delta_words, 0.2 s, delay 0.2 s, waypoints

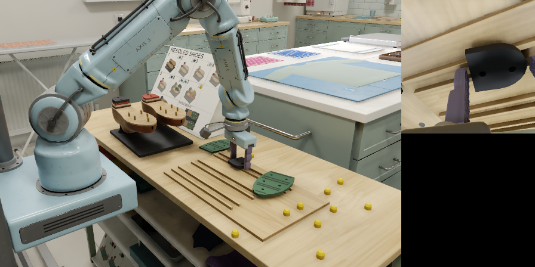R 96 466 986, 0 100 0, 48 0 -88, 59. Base. Camera 1258, 0 37 93, 100 1 0

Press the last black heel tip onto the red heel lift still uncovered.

R right 0 close 17 B500500500
